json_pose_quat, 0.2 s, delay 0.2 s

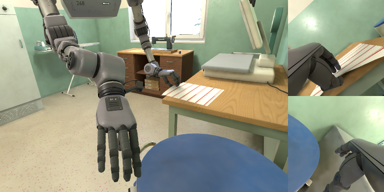R 732 -115 873, 22 -13 -97, 97 -11 23, 96, tips 15 -12 123, 26 105 124, 5 106 125, -16 106 122, -40 102 103. L 186 423 782, 57 30 -77, -70 -30 -64, 17, tips 15 -27 124, 22 -59 125, 5 -60 125, -12 -60 122, -31 -62 110. Base. Camera 1012 -196 1136, -83 40 -38, 44 90 -4
{"right": {"position": [0.732, -0.115, 0.873], "rotation": [0.122, 0.744, 0.656, 0.038], "gripper": 0.096, "thumb": [0.015, -0.012, 0.123], "index": [0.026, 0.105, 0.124], "middle": [0.005, 0.106, 0.125], "ring": [-0.016, 0.106, 0.122], "little": [-0.040, 0.102, 0.103]}, "left": {"position": [0.186, 0.423, 0.782], "rotation": [0.300, -0.790, 0.509, -0.167], "gripper": 0.017, "thumb": [0.015, -0.027, 0.124], "index": [0.022, -0.059, 0.125], "middle": [0.005, -0.060, 0.125], "ring": [-0.012, -0.060, 0.122], "little": [-0.031, -0.062, 0.110]}, "base": [0.000, 0.000, 0.000]}

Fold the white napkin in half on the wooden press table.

{"left": {"position": [0.182, 0.421, 0.778], "gripper": 0.004, "thumb": [0.015, -0.033, 0.124], "index": [0.020, -0.050, 0.125], "middle": [0.005, -0.051, 0.125], "ring": [-0.011, -0.051, 0.122], "little": [-0.029, -0.051, 0.109]}}
